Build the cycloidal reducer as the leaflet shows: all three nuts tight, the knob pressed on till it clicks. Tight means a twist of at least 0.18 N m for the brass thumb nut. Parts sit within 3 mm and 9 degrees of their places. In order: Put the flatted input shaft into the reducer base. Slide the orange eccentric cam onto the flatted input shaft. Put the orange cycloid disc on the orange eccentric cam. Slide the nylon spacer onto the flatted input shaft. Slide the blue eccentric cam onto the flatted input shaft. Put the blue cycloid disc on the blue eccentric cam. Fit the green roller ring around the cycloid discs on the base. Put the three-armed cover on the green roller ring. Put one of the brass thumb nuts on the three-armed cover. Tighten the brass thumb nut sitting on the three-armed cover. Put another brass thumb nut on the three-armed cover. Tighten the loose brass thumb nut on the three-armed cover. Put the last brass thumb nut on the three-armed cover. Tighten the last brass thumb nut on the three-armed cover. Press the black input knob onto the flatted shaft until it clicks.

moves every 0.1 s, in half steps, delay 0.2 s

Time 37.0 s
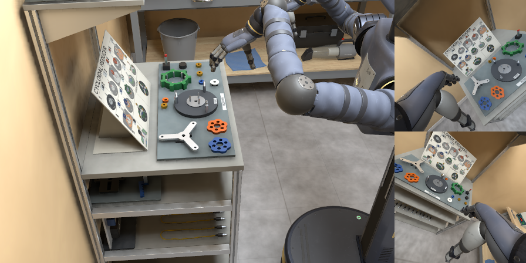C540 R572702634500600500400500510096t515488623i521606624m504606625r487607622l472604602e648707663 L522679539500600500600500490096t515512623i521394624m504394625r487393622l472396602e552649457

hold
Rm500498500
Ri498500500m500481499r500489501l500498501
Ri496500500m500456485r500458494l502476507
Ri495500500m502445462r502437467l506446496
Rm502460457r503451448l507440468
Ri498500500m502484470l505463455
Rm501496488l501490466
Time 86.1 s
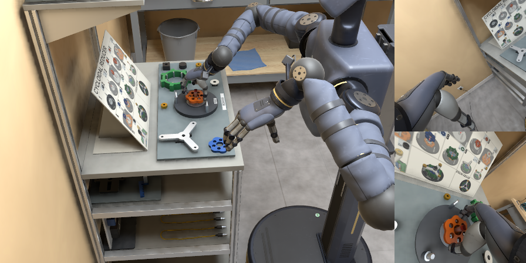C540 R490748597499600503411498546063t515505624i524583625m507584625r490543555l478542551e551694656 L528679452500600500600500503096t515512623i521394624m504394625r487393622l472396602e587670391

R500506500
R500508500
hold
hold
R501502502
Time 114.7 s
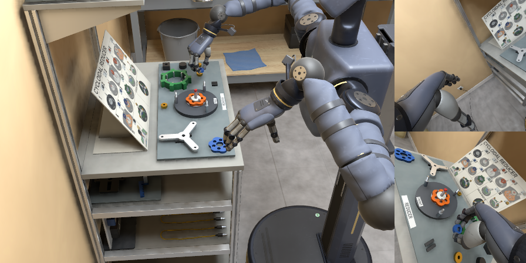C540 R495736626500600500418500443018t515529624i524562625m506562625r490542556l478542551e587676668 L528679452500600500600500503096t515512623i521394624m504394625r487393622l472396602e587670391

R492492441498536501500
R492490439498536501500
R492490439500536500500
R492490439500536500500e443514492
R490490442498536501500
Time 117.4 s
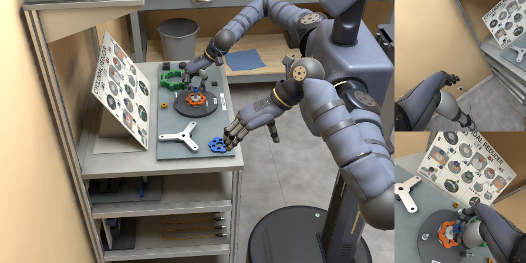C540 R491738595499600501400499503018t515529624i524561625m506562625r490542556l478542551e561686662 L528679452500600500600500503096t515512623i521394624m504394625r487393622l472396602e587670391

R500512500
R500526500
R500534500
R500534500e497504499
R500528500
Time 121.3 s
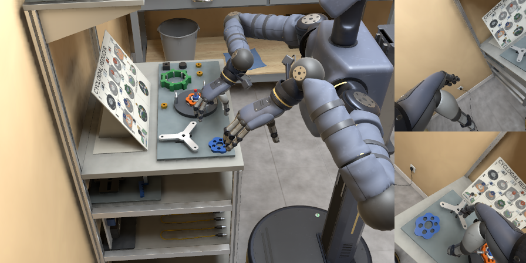C540 R508737546500600501404500472081t515499624i524594626m506595625r490541566l478539560e525697631 L528679452500600500600500503096t515512623i521394624m504394625r487393622l472396602e587670391

R513558472500494500500
R503550492
R502534499
R501518502
R500506500
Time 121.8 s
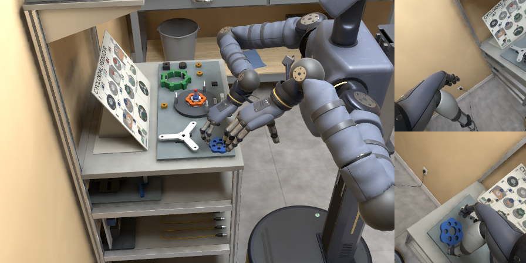C540 R512750535500600500406500465081t515499625i524594626m506595625r490541566l478539560e524704624 L528679452500600500600500503096t515512623i521394624m504394625r487393622l472396602e587670391

hold
hold
hold
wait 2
R500508500498500501500
R501516502499500503500
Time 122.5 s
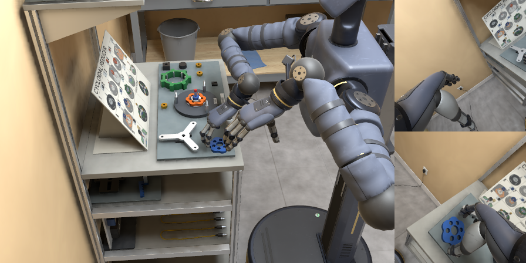C540 R512751535500600500406500465081t515499625i524594626m506595625r490541566l478539560e524705624 L528679452500600500600500503096t515512623i521394624m504394625r487393622l472396602e587670391

R501522502499500503500
R500522500
R500518500
R500510500
hold
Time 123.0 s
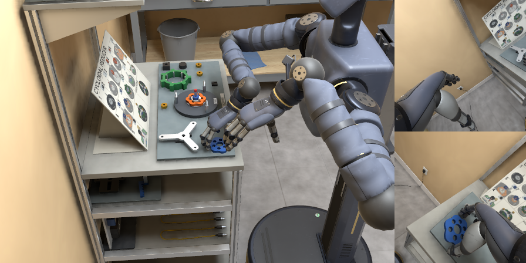C540 R512756535498600499406498465081t515499624i524594626m506595625r490541566l478539560e526708625 L528679452500600500600500503096t515512623i521394624m504394625r487393622l472396602e587670391

hold
R501504502t501505500i500497499m500495500
hold
Ri500497499m500495500
Rt500506500i500494500m500495500
Rt500507500i500493500m500495500
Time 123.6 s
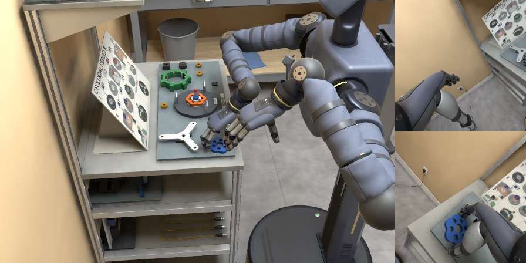C540 R512756535498600499406498465076t515500624i524591625m506591625r490541566l478539560e526708625 L528679452500600500600500503096t515512623i521394624m504394625r487393622l472396602e587670391

Ri500498500m500495500
Rt500508500m500495500
Rm500495500
Rt501508501m500499501
Rt501503501
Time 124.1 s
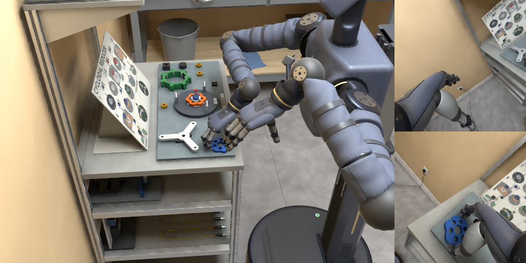C540 R512756535499600499406499465069t514503624i524588625m506587625r490541566l478539560e526708625 L528679452500600500600500503096t515512623i521394624m504394625r487393622l472396602e587670391

Rt501515500i499492500m500494499r500500499l501500499
Rt502528498i499486500m500488498r500500497l501500497
Rt503539494i499482499m500482496
Rr500500497l501500497
Rt503540493i499483498m499483497r500500497l501501497
Rt503539493m499484497
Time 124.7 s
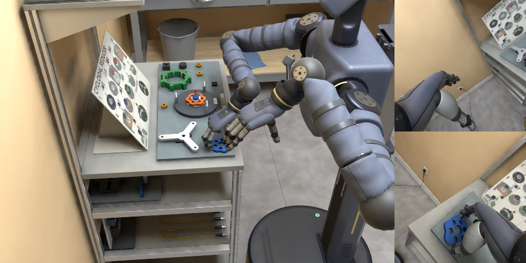C540 R512756535499600499406499465064t514505624i524583625m507584625r490541562l479539557e526708625 L528679452500600500600500503096t515512623i521394624m504394625r487393622l472396602e587670391

Rr500501497l500500498
Rl500500498
hold
R496496500r500501497l500501498
R496480500e492484501
R498456501
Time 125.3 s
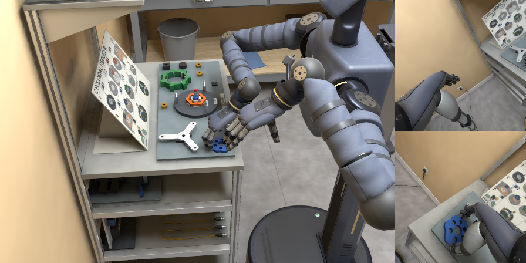C540 R512755535499600499406499465063t515506624i524584625m506584625r490542558l479540553e526708625 L528679452500600500600500503096t515512623i521394624m504394625r487393622l472396602e587670391

R500436504
R493430522500492500500m499483496r500501499l500501499
R480438553500480500500
R469454581500470500500
R465472597499466498500e587438621
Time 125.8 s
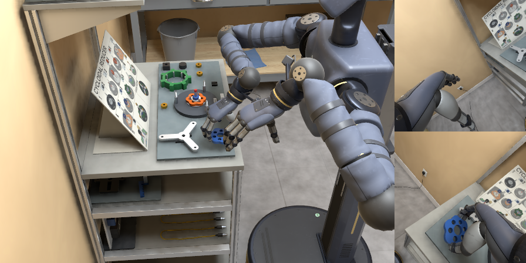C540 R511742538498600499408498461063t515506624i524584625m506585625r490543556l478541551e526698632 L528679452500600500600500503096t515512623i521394624m504394625r487393622l472396602e587670391

R462482602499464498500
R460486603500464500500
R460486601500462500500
R460486601500462500500
R461484601500464500500
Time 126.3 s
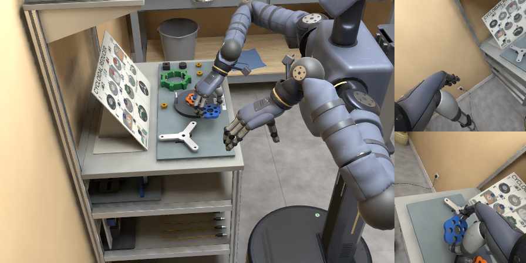C540 R500736567500600499427499432063t515506624i524584625m506585625r490543556l478541551e551685657 L528679452500600500600500503096t515512623i521394624m504394625r487393622l472396602e587670391

R463486598500466500500
R467488586500468500500
R473496570500472500500
R482506548500480500500
R492516524
